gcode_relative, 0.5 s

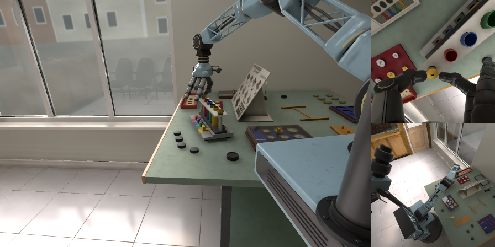R 894 215 147, 0 0 -100, -73 68 0, 25, tips 0 -26 158, 30 119 162, 0 23 160, -30 125 157. Base. Camera -233 431 441, 92 -9 -38, -11 -99 -5

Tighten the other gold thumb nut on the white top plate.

G91 G1 X1.1 Y0.4 Z0.5 A0.1 B-0.2 C-10.8 S6.1
M100 (thumb) 0.0 0.8 -1.3
M100 (index) 0.0 -2.6 2.4
M100 (middle) 0.0 -4.9 -2.2
M100 (ring) 0.0 -5.1 4.1
